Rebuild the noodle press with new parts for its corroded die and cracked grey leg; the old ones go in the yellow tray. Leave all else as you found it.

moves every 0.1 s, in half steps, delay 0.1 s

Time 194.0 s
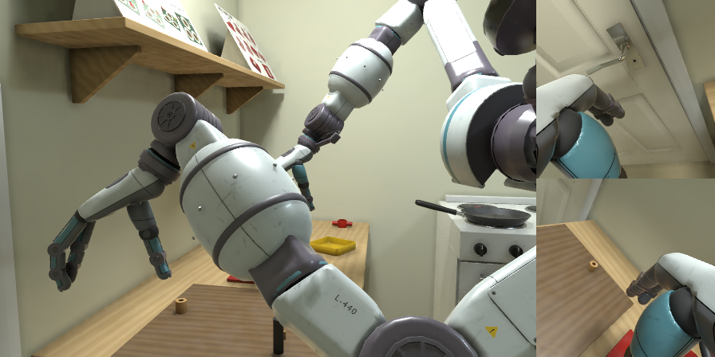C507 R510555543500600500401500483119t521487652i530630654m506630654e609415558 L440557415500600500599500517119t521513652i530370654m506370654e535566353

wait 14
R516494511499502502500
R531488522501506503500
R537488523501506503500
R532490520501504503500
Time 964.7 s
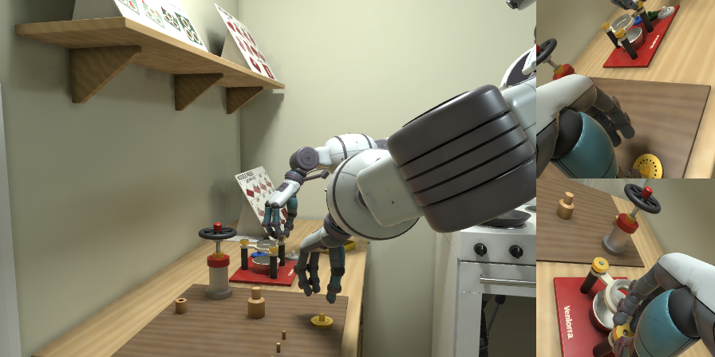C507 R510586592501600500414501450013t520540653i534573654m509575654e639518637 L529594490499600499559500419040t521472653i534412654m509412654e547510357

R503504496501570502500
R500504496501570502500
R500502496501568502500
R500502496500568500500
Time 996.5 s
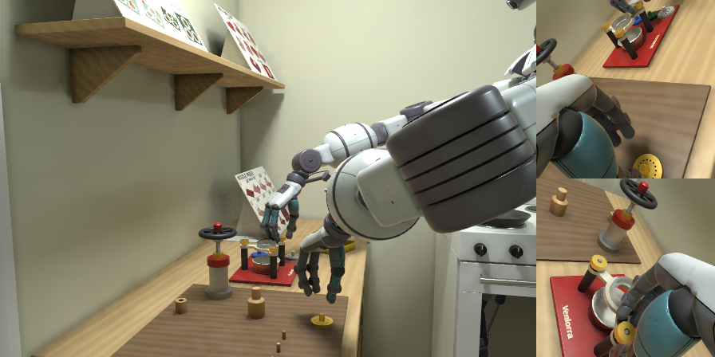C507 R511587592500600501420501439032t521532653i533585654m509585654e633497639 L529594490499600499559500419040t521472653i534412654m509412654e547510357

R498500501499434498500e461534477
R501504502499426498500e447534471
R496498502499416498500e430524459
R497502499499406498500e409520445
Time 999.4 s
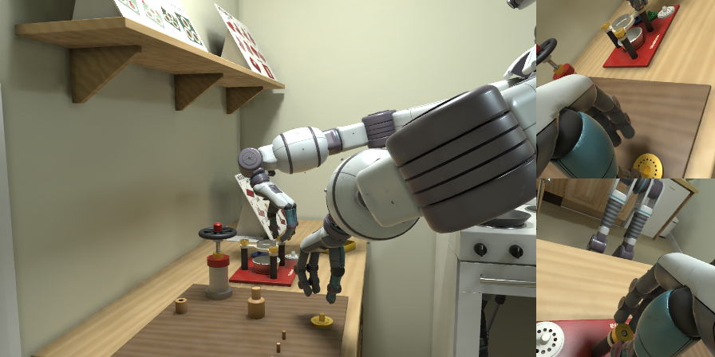C507 R510587592501600500563500422019t521536653i534576654m509575654e595505613 L529594490499600499559500419040t521472653i534412654m509412654e547510357

R501500502500578500500t502513497i499494498m499493497e564506555
R503500501498580501500e575506558
R503498501499580503500e582502559
R504500503499580503500e584500558
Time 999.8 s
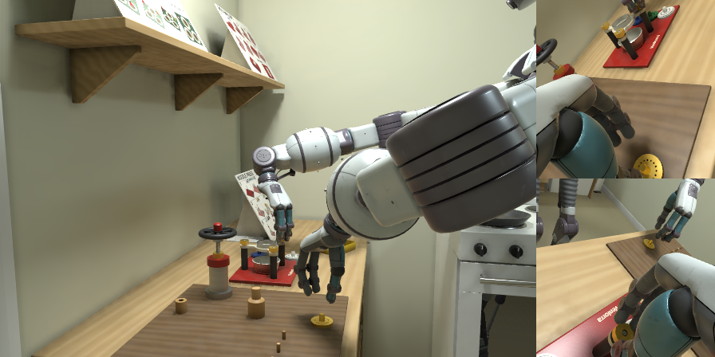C507 R510587592501600501511501401019t521536653i534576654m508575654e608506624 L529594490499600499559500419040t521472653i534412654m509412654e547510357

R504500503497580504500e584496554
R503500501497580504500e581490549
R503500501499580503500e576482544
R504500500498580501500e567476540
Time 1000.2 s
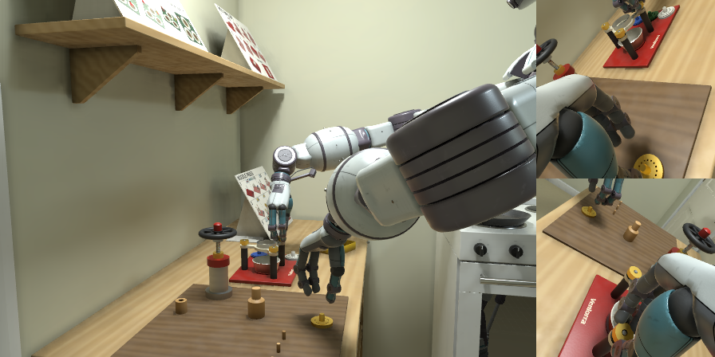C507 R510587592501600501454502411018t521537653i534576654m508575654e624503634 L529594490499600499559500419040t521472653i534412654m509412654e547510357

R503500501497574504500e554470531
R502500499499564503500e539462523
R504500498499558503500e523450515
R504500498499554503500e513452512
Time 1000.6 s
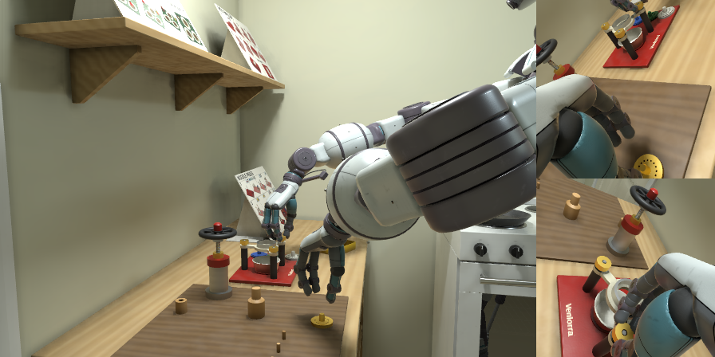C507 R510587592501600500421501439018t521537653i534576654m508575654e630498638 L529594490499600499559500419040t521472653i534412654m509412654e547510357

R504500498501550502500e513474509
R504502498500548500500e519510506
R503500496500550500500e524542503
R503502496500556500500e527568500
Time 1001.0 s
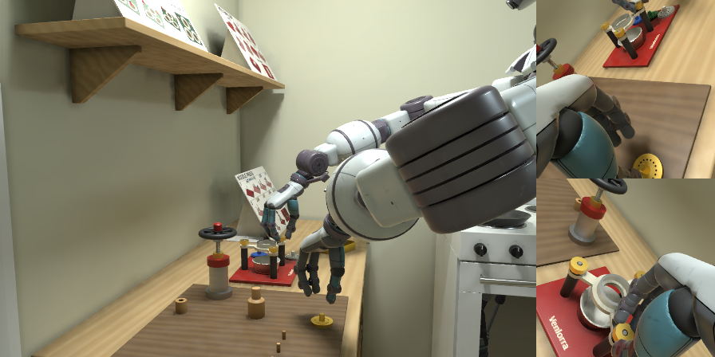C507 R510587592501600499404501472018t521537653i534576654m508575654e633493640 L529594490499600499559500419040t521472653i534412654m509412654e547510357

R504500498503562501500e519568497
R504500498503570501500
R503500496503576501500
R502500495503580501500
